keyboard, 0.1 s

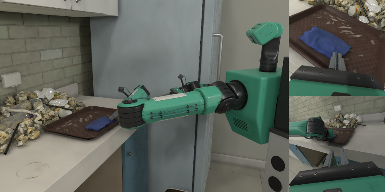R 93 377 1381, -96 23 -16, -16 0 99, 20. L -174 457 1276, -77 64 -3, -4 0 100, 4. Camera 481, 0 25 97, 100 0 0

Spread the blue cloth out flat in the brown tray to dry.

L> z2
